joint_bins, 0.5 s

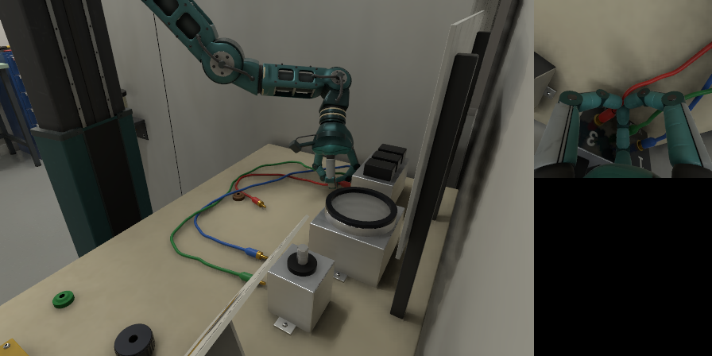R joints -25 33 52 -42 -94 -66, 545 119 26, 15 -3 -99, -7 100 -5, 4, tips 0 -11 136, 9 5 136, -8 4 135. Torso joints 841. Base. Camera 669 -585 429, -35 80 -48, 92 40 -1

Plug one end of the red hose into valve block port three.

129 134 116 127 134 132 1 128 128 128 128 128 128 128 128 128 128 128 128 128
